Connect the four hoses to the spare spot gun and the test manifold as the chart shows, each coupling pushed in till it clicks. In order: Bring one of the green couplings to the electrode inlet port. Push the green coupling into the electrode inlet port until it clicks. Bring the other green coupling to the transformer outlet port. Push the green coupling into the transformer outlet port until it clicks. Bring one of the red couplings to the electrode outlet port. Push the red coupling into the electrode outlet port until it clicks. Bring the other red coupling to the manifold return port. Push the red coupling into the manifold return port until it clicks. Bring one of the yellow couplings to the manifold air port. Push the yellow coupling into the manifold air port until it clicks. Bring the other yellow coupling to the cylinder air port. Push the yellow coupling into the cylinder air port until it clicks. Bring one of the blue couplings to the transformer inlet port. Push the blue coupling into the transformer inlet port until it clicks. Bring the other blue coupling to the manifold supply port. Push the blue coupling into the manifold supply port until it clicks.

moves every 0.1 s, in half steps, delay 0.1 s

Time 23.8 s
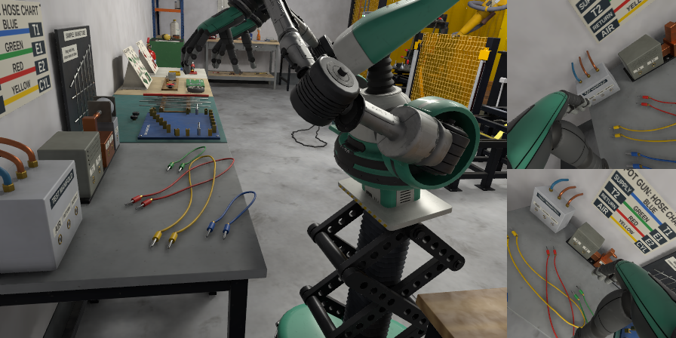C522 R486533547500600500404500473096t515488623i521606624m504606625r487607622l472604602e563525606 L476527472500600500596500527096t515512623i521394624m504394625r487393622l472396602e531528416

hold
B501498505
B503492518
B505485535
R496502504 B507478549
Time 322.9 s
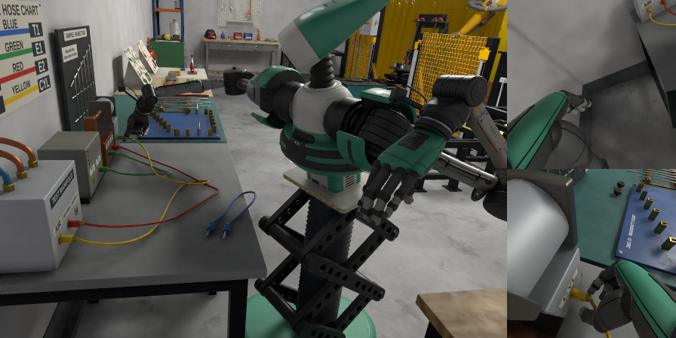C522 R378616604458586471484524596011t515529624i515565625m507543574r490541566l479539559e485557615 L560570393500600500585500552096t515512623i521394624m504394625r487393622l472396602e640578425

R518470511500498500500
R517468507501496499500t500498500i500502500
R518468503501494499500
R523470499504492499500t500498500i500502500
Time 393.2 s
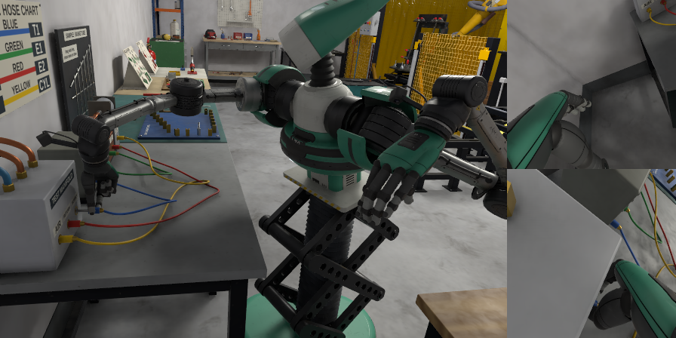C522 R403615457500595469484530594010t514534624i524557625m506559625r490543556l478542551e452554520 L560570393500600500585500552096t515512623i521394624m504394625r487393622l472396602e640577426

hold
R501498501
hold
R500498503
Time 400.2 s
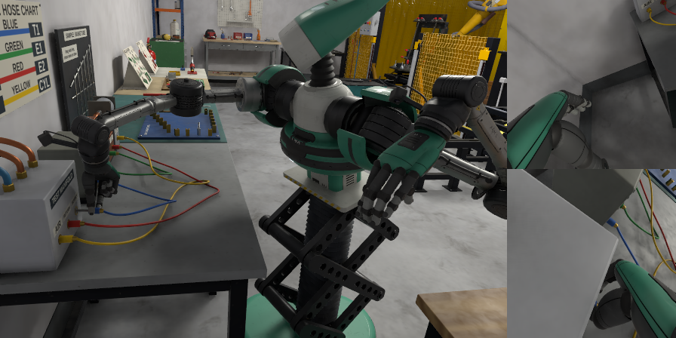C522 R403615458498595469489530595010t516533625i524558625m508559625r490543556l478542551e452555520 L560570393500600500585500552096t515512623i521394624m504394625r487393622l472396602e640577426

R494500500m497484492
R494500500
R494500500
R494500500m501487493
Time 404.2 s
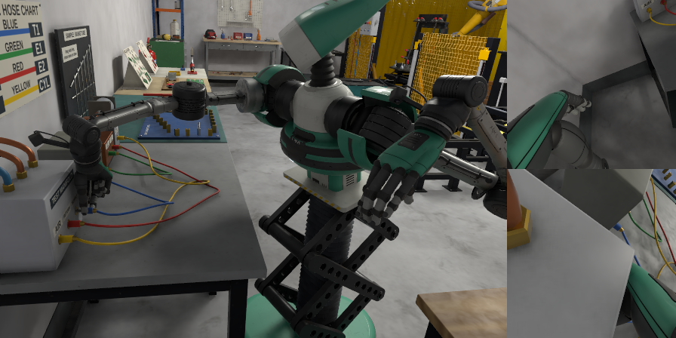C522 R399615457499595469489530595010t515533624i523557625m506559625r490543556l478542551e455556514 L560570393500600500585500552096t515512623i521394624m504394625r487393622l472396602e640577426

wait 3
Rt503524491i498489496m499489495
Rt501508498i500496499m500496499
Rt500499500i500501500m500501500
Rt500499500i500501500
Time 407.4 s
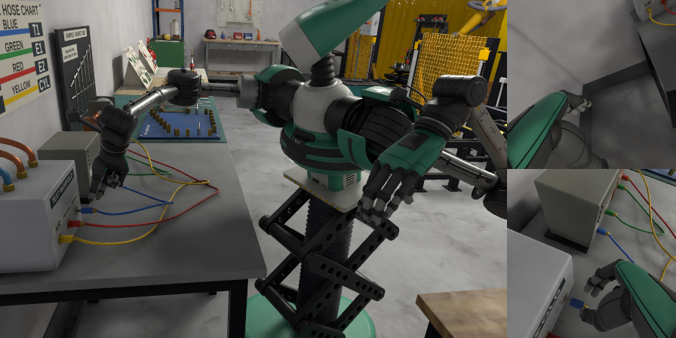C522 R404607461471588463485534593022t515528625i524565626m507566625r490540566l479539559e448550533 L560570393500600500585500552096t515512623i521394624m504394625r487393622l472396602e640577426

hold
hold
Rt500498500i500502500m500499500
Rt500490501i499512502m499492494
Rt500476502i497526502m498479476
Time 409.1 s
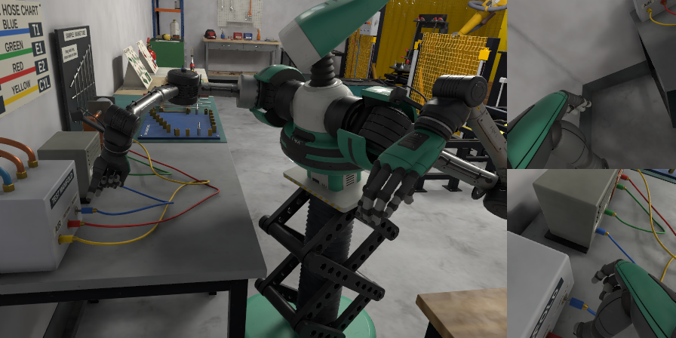C522 R404606461468587463485534593043t515508624i515588625m506544574r490540566l479539559e447550534 L560570393500600500585500552096t515512623i521394624m504394625r487393622l472396602e640577426

Rt500512500i500488500
Rt500510500i500488500
Rt500508500i500488500
Rt500508500i500490500
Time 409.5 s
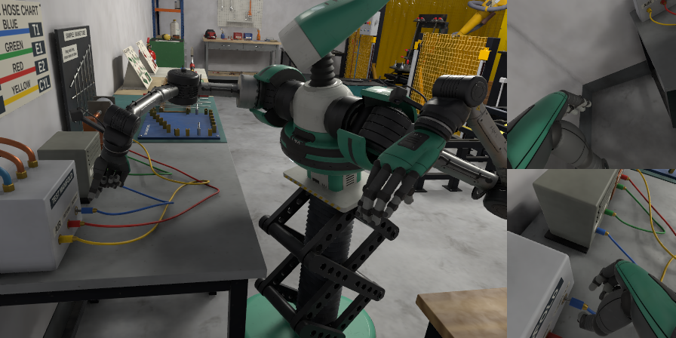C522 R404606461468587463485534593021t515522624i515572625m506544574r490540566l479539559e447550534 L560570393500600500585500552096t515512623i521394624m504394625r487393622l472396602e640577426

Rt500505499i500493499
Rt499500500i500498500
Rt500501500i500499500
Rt501512497i502488497m500500498r500500499l500500499
Rt500501500i500499500m500500501r500500501l500500501
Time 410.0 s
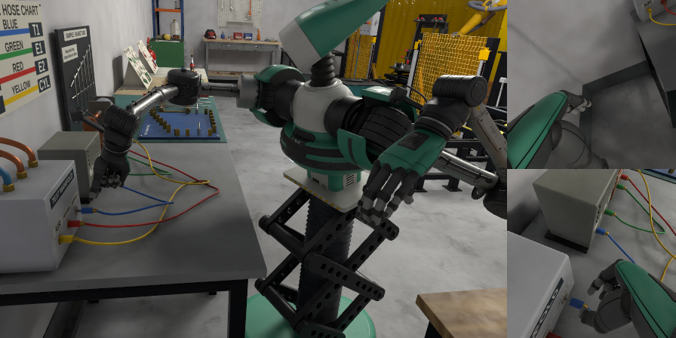C522 R404606461468587463485534593012t515527624i515565625m506543574r490540566l479539559e447550534 L560570393500600500585500552096t515512623i521394624m504394625r487393622l472396602e640577426

Rt500504499i500496499m500500501r499500500l500501500
Rt499496502i498506502r500500501l500500501
Ri499504501
Rt500497501
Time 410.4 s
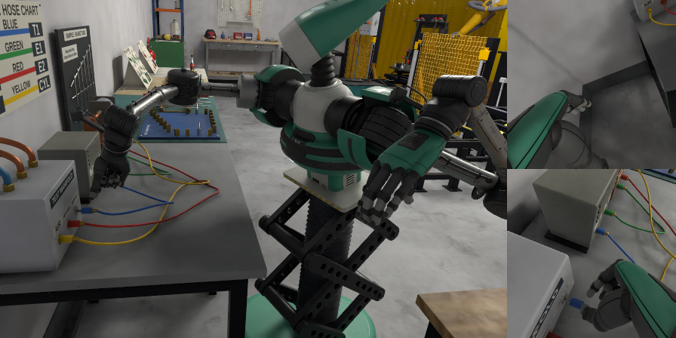C522 R404606461468587463485534593005t515532624i516560625m506543574r490540566l479539560e447550534 L560570393500600500585500552096t515512623i521394624m504394625r487393622l472396602e640577426

hold
hold
R501504499
R500510497501498501500
R502516496501496501500e502500496
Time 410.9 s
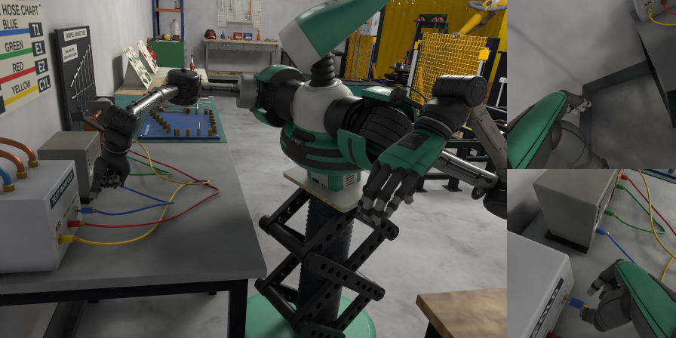C522 R404607460468587463485534593009t515529625i515564625m506544575r490540566l479539560e447550534 L560570393500600500585500552096t515512623i521394624m504394625r487393622l472396602e640577426

R503520497501496501500
R502520496
R503522495501498501500
R502520496501496501500
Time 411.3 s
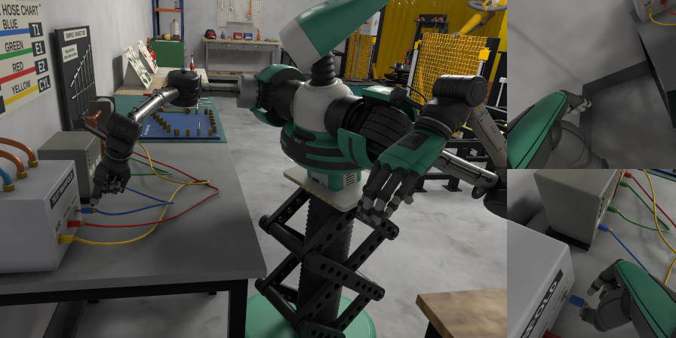C522 R404610460468587463483533593009t515529625i515564625m506544575r490540566l479539560e448551533 L560570393500600500585500552096t515512623i521394624m504394625r487393622l472396602e640577426

R502516496501496501500
R500512497
R501508499
R501504499
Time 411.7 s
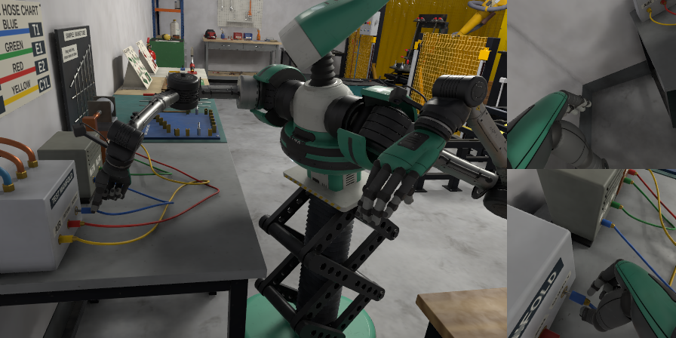C522 R405614459468587463480532593009t515529625i515564625m506544575r490540566l479539560e448553532 L560570393500600500585500552096t515512623i521394624m504394625r487393622l472396602e640577426

R500502500
hold
Rt500504500i500497500
Rt500507500i501495500
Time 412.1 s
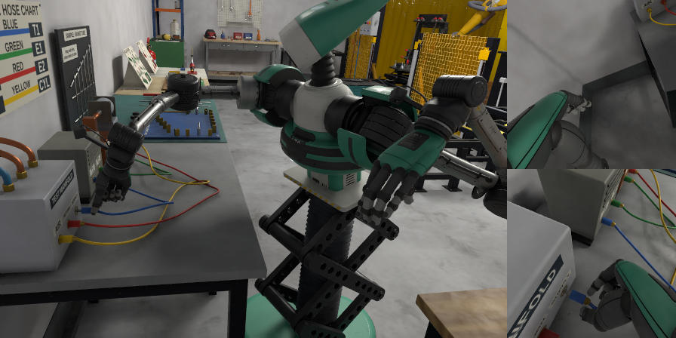C522 R405615458468587463480532593009t515529625i515564625m506544575r490540566l479539560e448553532 L560570393500600500585500552096t515512623i521394624m504394625r487393622l472396602e640577426

Ri501495500
Rt500506500i501495500
Rt500500499i500495500
Rt500503499i500498500
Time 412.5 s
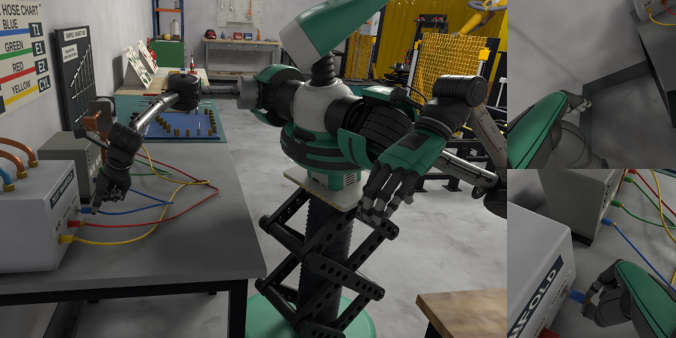C522 R405615458468587463480532593002t515534625i516559626m506544574r490540566l479539560e448553532 L560570393500600500585500552096t515512623i521394624m504394625r487393622l472396602e640577426

Rt501510497i501493497m500500499r500500499l500500499
Rt501517495i502488495m500500497r500500497l501500497
Rt502520493i503484493
Rm500500497r500500497l501500497
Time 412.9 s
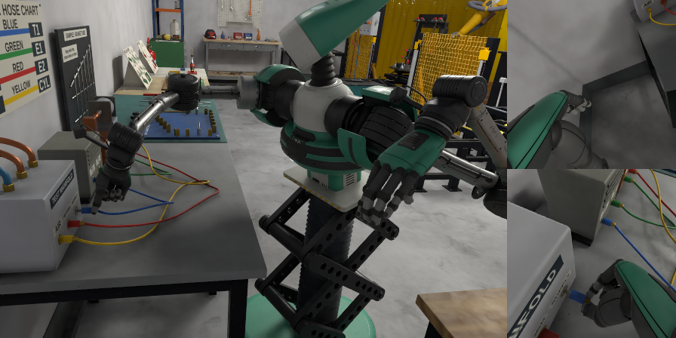C522 R405615458468587463480532593000t515536625i516557625m506544573r491540564l479539558e448553532 L560571393500600500585500552096t515512623i521394624m504394625r487393622l472396602e640577426

Rm500500497r500500497l501500497
Rm500500497
Rm500500497r499500497l500500498
hold
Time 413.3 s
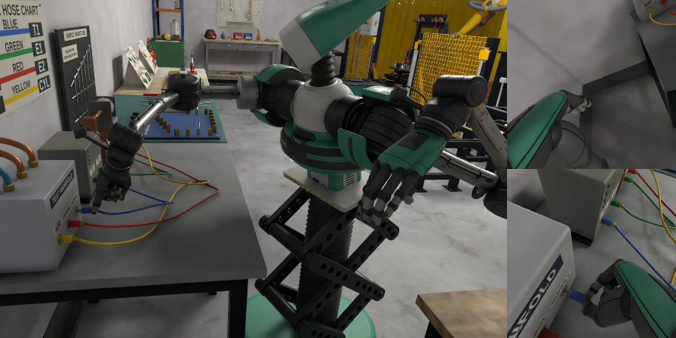C522 R405615458468587463480532593000t515536624i517557625m506544569r491540561l480539555e448553532 L560570393500600500585500552096t515512623i521394624m504394625r487393622l472396602e640577426

Rm500500497r500501497l500500498
Rt503521492i503481492m500500497l500501498
R492498499t503527489i504476489m500500497r500501498
R483498499t503527488i503475488m500501497l500501499
R477498499t503527488r499501499l500501499
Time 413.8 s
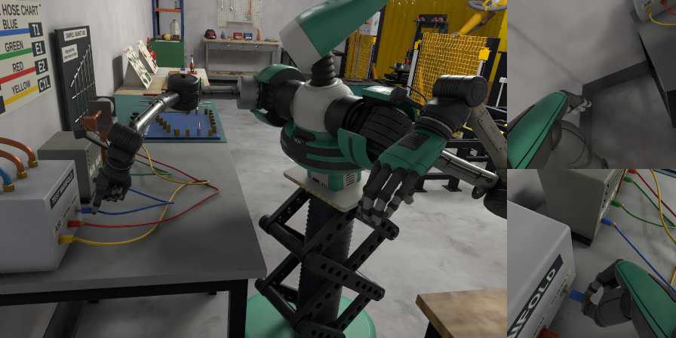C522 R405615458468587463480532593000t515536624i519557625m506544565r491541558l479540552e448553532 L560570393500600500585500552096t515512623i521394624m504394625r487393622l472396602e640577426

R480500499t505527488
R480500499r500501499l500501499
Rr500501499
R480500499r500502499
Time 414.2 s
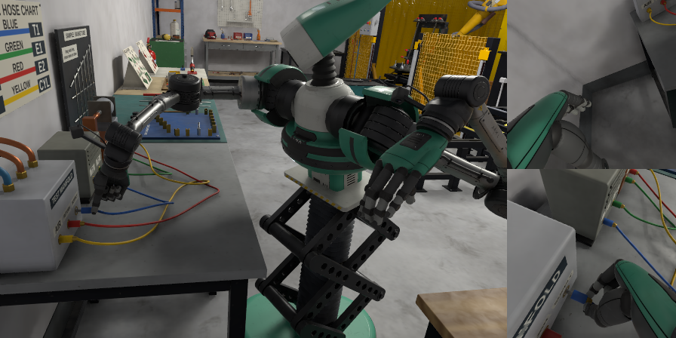C522 R404615458469588463480532593000t512537624i516557625m506545563r490542557l478541551e448554531 L560570393500600500585500552096t515512623i521394624m504394625r487393622l472396602e640577426

R477500499
hold
R479500500500498503500
hold
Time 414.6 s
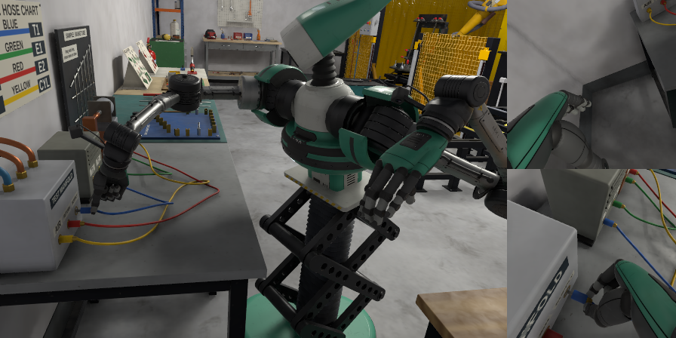C522 R404615458469588463481532593000t512537624i516557625m506545563r490543556l478542551e448554530 L560570393500600500585500552096t515512623i521394624m504394625r487393622l472396602e640577426

R479500500
R477500499
hold
hold
R479502500
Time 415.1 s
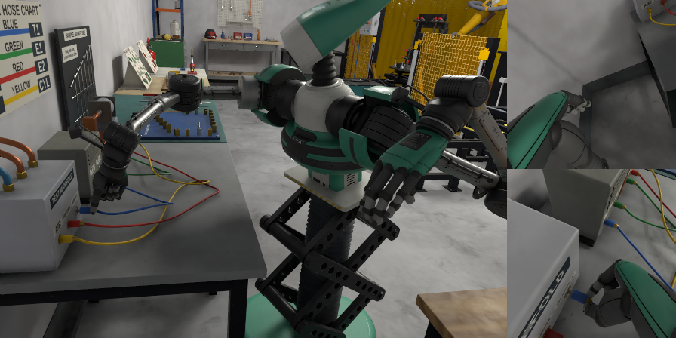C522 R403615458470588463480532593000t512537624i516557625m506545563r490543556l478542551e448554530 L560570393500600500585500552096t515512623i521394624m504394625r487393622l472396602e640577426

R479502500
R480500502
R479500500
hold
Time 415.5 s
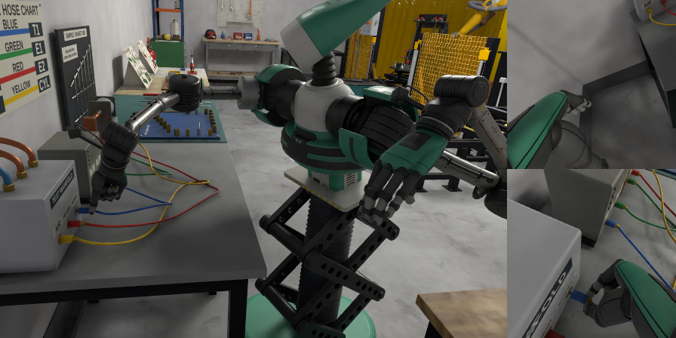C522 R403615458469588463480532593000t512537624i516557625m506545563r490543556l478542551e448554530 L560570393500600500585500552096t515512623i521394624m504394625r487393622l472396602e640577426

hold
hold
R482502500
R479502500
hold
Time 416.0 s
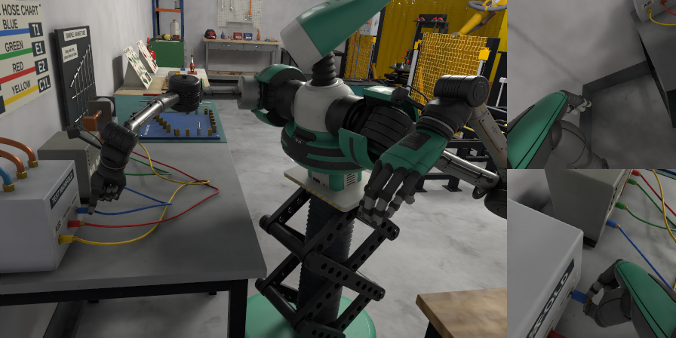C522 R402615458469588463480532593000t512537624i516557625m506545563r490543556l478542551e448554530 L560570393500600500585500552096t515512623i521394624m504394625r487393622l472396602e640577426

R479500500
hold
R479500500
R479500500
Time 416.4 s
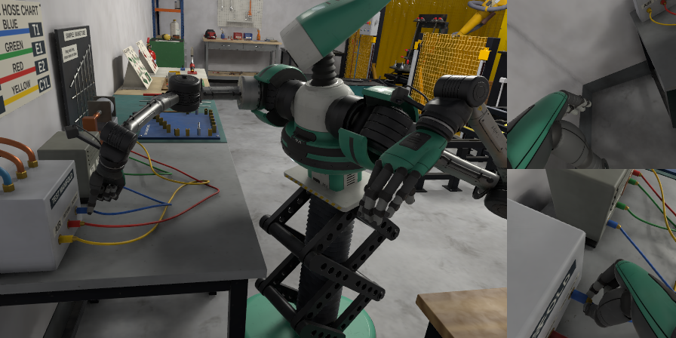C522 R402615457469588463480532593000t512537624i516557625m506545563r490543556l478542551e449554530 L560570393500600500585500552096t515512623i521394624m504394625r487393622l472396602e640577426

hold
R480502502
R479502500
hold
hold
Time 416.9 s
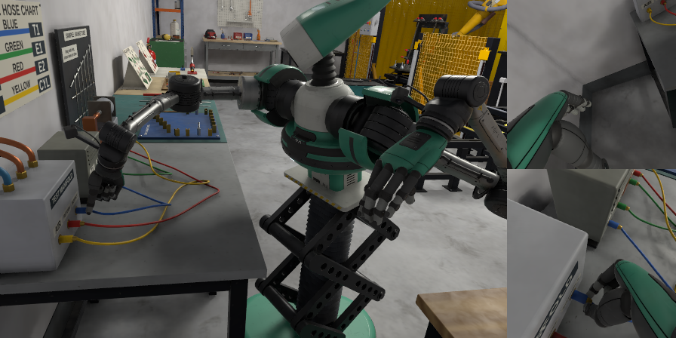C522 R401615457469588463480532593000t512537624i516557625m506545563r490543556l478542551e449554529 L560570393500600500585500552096t515512623i521394624m504394625r487393622l472396602e640577426

hold
R483500502
R489500502
R494500502
R500500503
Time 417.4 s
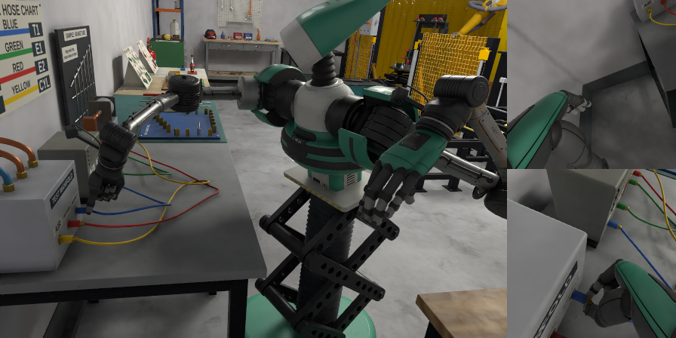C522 R401615457469588463480532593000t512537624i516557625m506545563r490543556l478542551e449554530 L560570393500600500585500552096t515512623i521394624m504394625r487393622l472396602e640577426

R503500503
R505500503
R508500503
R508500503
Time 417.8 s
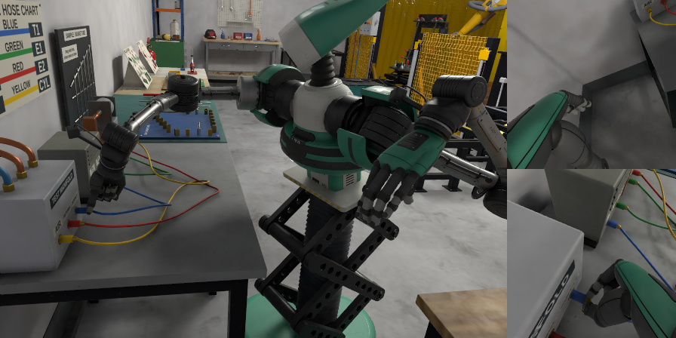C522 R402615458468587463480532592000t514536624i516556625m506545563r490543556l478542551e448554531 L559571393500600500585500552096t515512623i521394624m504394625r487393622l472396602e640577426

hold
hold
R505500503
R504500502
hold
hold
R501498501500500500500
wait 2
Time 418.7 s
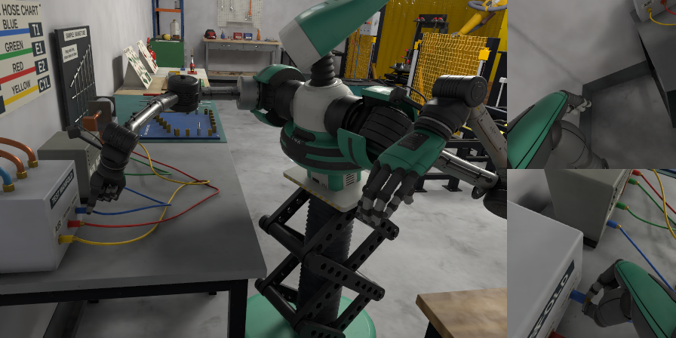C522 R402615458468587463479532592000t514536624i516555625m506545563r490543556l478542551e448554531 L560571393500600500585500552096t515512623i521394624m504394625r487393622l472396602e640577426

hold
R501498501
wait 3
Rt504528488i505476488
Rt504524490i504479490m500500501r500499501l500500501
Rt502511496i501492496m500499505r500498504
Rt501497499i499505500m500499509r500498508l501498505
Rt501493500i499509501m500499509r500498508l501498507
Rt501493500i499509501
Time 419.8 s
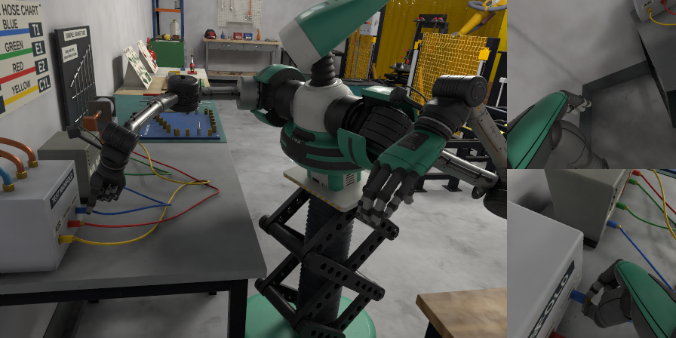C522 R401615458468587463479532592001t514535624i516557624m507544568r490541560l478541553e448554531 L559571393500600500585500552096t515512623i521394624m504394625r487393622l472396602e640577426

R500498500r500500502l500499504
Rt500498500i500501500m500500501r500500501l500500502
Rr500500501l500500501
Rt500501500
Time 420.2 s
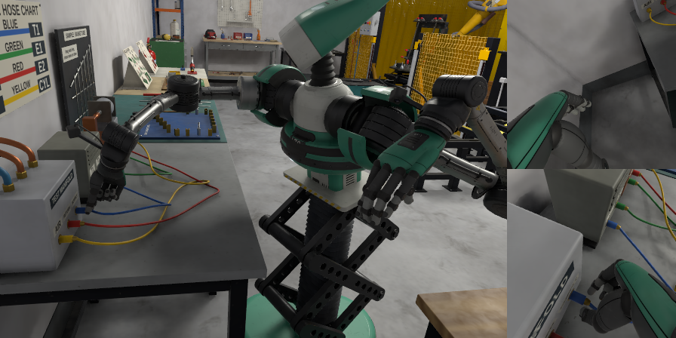C522 R401615458468587463479532592011t515528624i515565625m507543574r490540565l479539559e448554531 L560570393500600500585500552096t515512623i521394624m504394625r487393622l472396602e640577426

Rt500501500
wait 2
R505488506499498499500t500499500i500501500
R511476512500496497500t500497500i500503500
R513464518500492497500t500493500i500507500
R517462522499486496500t500497500i499503500
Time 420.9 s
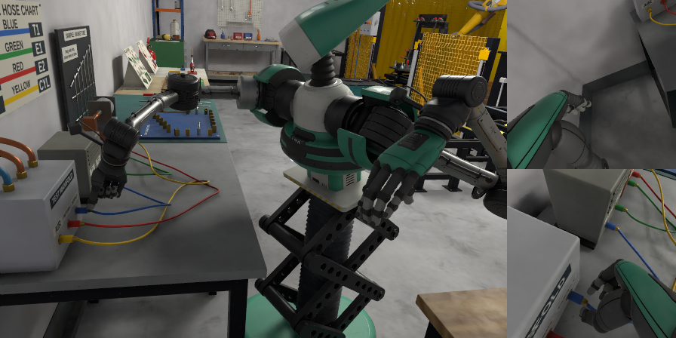C522 R402613459469587462479533592011t515528624i516565625m507543574r490540566l479539560e448553533 L559571393500600500585500552096t515512623i521394624m504394625r487393622l472396602e640577426

R522462528499484496500t500494500i499506500
R528462529499484493500t500498500i500502500
R534466529499482493500t500493500i500507500
R535468528499482493500t500498500i500502500e498480549
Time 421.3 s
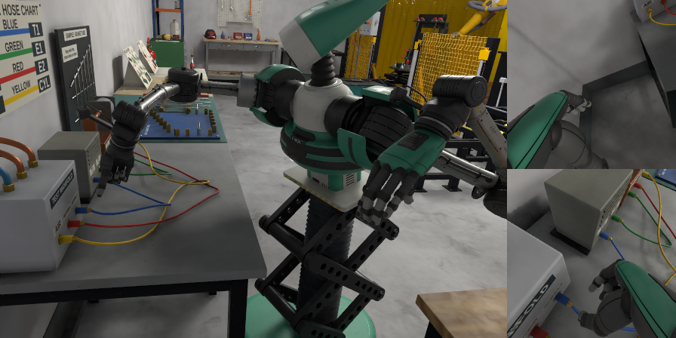C522 R408604464477588458469534589021t515522624i515572626m507543574r490540566l479539560e446549543 L560570393500600500585500552096t515512623i521394624m504394625r487393622l472396602e640577426

R535470530500484494500t500494500i500506500
R536470532500486494500t500498500i500502500
R536470532499486496500t500493500i500507500
R535472533499486496500t500498500i500501500
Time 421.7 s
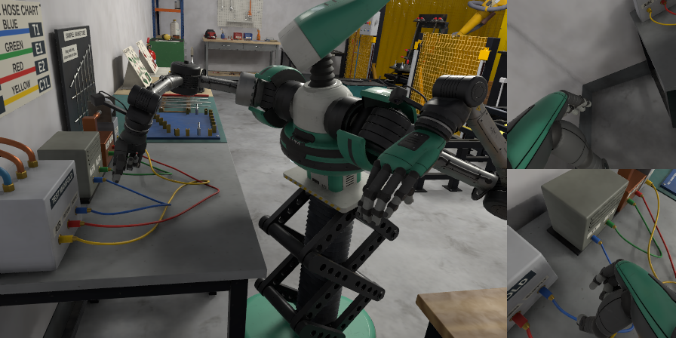C522 R416598471486588455460536584029t515517624i515578626m507543574r490540566l479539560e446546554 L560570393500600500585500552096t515512623i521394624m504394625r487393622l472396602e640578426

R535472533500486494500t500493500i500506500
R536472532499486493500t500498500i500502500
R536474532500486494500t500493500i500507500
R536476532499486496500t500498500i500502500e512490543
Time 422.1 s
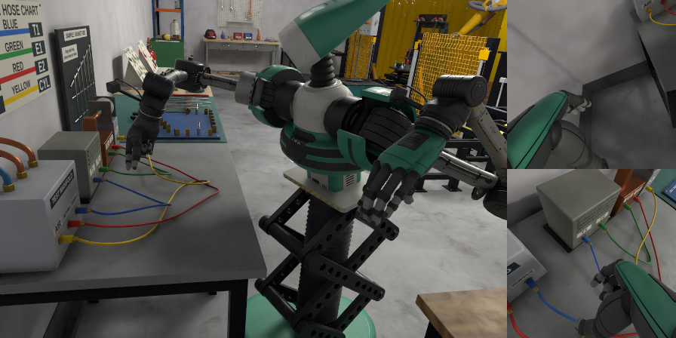C522 R424591478493588453453538579037t515511624i515583626m507543574r490540566l479539560e447545564 L560570393500600500585500552096t515512623i521394624m504394625r487393622l472396602e640578426

R535476533499486496500t500493500i500506500
R536478535500486494500t500497500i500502500
R533480532500486494500t500492500i500507500
R530480527499488496500t500497500i500503500
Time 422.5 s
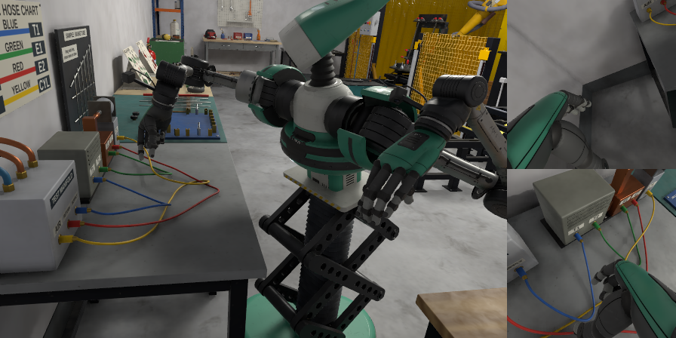C522 R432586485501588453446540574046t515505624i515588626m507543574r490540566l479539560e450543573 L560570393500600500585500552096t515512623i521394624m504394625r487393622l472396602e640577426

R523486523499492496500t500493500i500507500
R517492517500494497500t500489500i500511499
R509496510t500487499i500513498
hold
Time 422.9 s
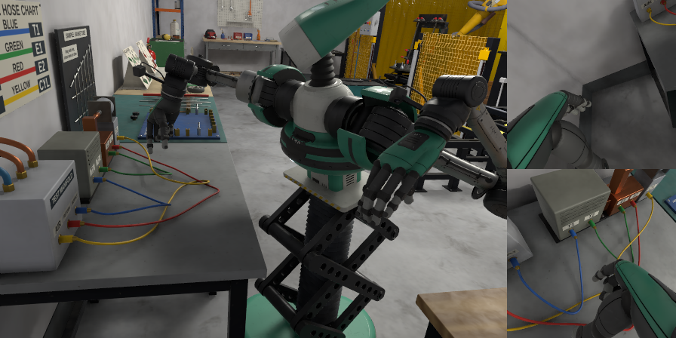C522 R438583490506588452442542570060t514496625i515598626m507543574r490540566l479539560e452544579 L560570393500600500585500552096t515512623i521394624m504394625r487393622l472396602e640577426

Rt501497499
hold
hold
hold
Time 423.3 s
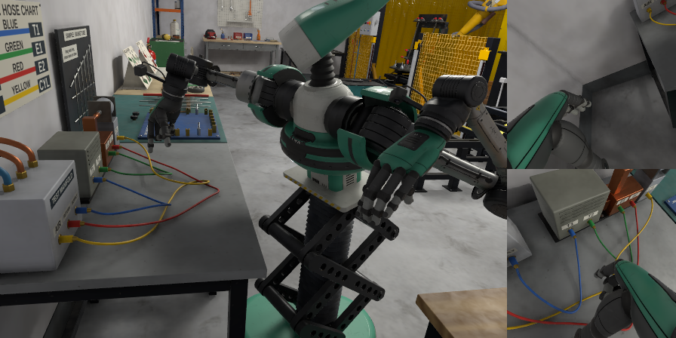C522 R438583491507588452442542569071t515488623i515605624m507543574r490540566l479539560e452544579 L560570393500600500585500552096t515512623i521394624m504394625r487393622l472396602e640577426

hold
hold
hold
hold
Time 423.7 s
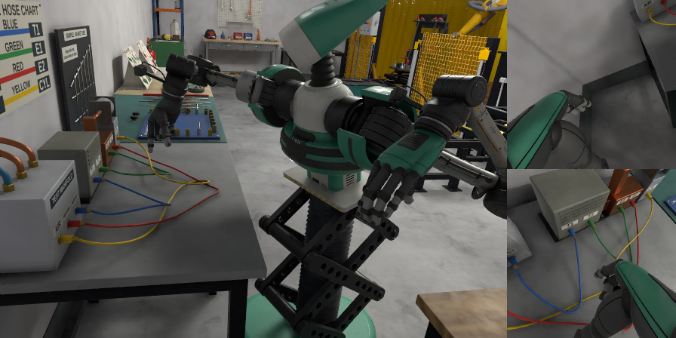C522 R438583491507588452442542569071t515488623i515605624m507543574r490540566l479539560e452544579 L560570393500600500585500552096t515512623i521394624m504394625r487393622l472396602e640577426

hold
hold
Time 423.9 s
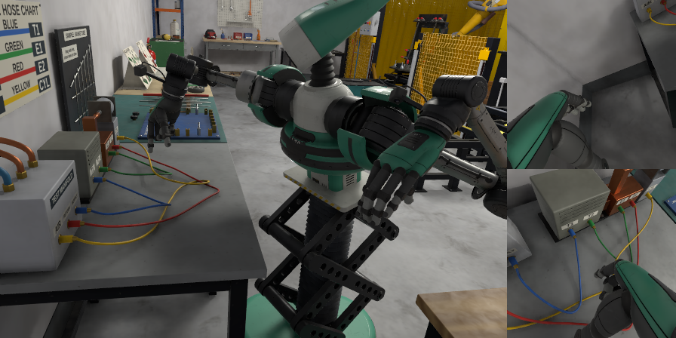C522 R438583491507588452442542569071t515488623i515605624m507543574r490540566l479539560e452544579 L560570393500600500585500552096t515512623i521394624m504394625r487393622l472396602e640577426

hold
hold
hold
hold
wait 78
done
